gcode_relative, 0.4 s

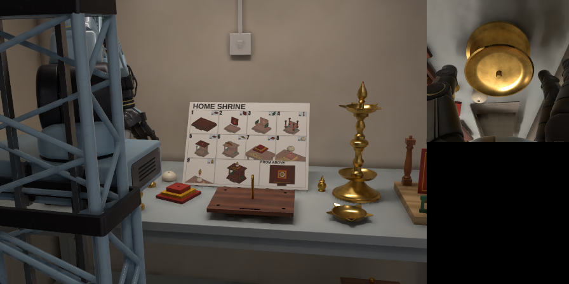R 779 224 73, 1 -17 -99, 100 -5 2, 151, tips 0 -87 178, 30 113 166, 0 87 179, -30 114 165. Camera -702 -481 521, 93 26 -25, 26 -96 -2

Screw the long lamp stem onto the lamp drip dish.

G91 G1 X0.1 Y0.1 Z4.3 A0.0 B0.0 C0.0 S152.3
M100 (thumb) 0.0 1.8 0.1
M100 (index) 0.0 1.4 -1.0
M100 (middle) 0.0 -1.3 -0.3
M100 (ring) 0.0 6.0 -5.1
